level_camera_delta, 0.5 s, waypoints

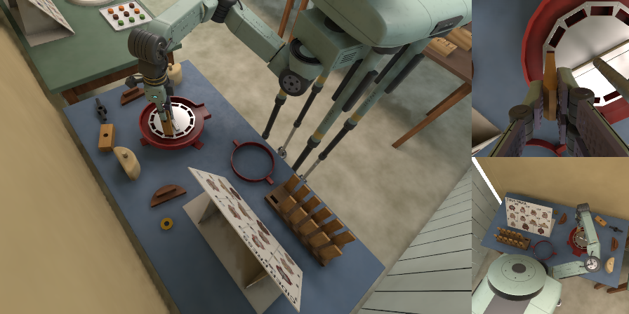R -167 632 515, 0 100 0, 1 0 100, 11. Base. Camera 840, 10 86 50, 99 -12 0

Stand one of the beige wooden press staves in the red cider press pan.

R499512499501500500489 B500500500
